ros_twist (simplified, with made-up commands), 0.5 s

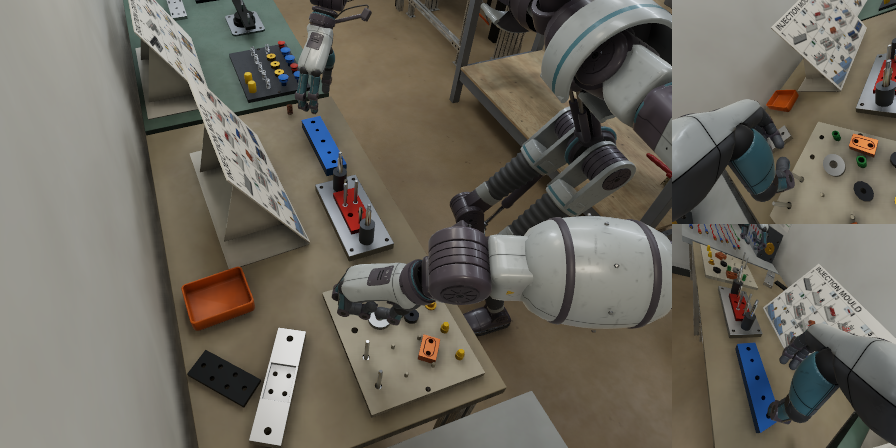R 611 -123 140, 1 -1 -100, 58 82 0, 71, tips 21 12 153, 34 103 155, 9 104 155. L 623 529 136, 0 0 -100, -90 44 0, 7, tips 24 -39 133, 26 -78 136, 8 -54 93. Base. Camera 756 941 885, -12 -64 -76, -98 18 0

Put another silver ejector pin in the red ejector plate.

right_twist: {linear: {x: 0.000, y: 0.000, z: 0.000}, angular: {x: 0.00, y: 0.00, z: 0.00}}
right_gripper: {position: 0.071}
right_thumb: {thumb_x: 0.000, thumb_y: 0.000, thumb_z: 0.000}
right_index: {index_x: 0.000, index_y: 0.000, index_z: 0.000}
right_middle: {middle_x: 0.000, middle_y: 0.000, middle_z: 0.000}
left_twist: {linear: {x: 0.007, y: 0.050, z: -0.055}, angular: {x: 0.02, y: 0.01, z: 0.15}}
left_gripper: {position: 0.007}
left_thumb: {thumb_x: 0.000, thumb_y: 0.000, thumb_z: 0.000}
left_index: {index_x: 0.000, index_y: 0.000, index_z: 0.000}
left_middle: {middle_x: 0.000, middle_y: 0.000, middle_z: 0.000}
cmd_vel: {linear: {x: 0.000, y: 0.000}, angular: {z: 0.000}}
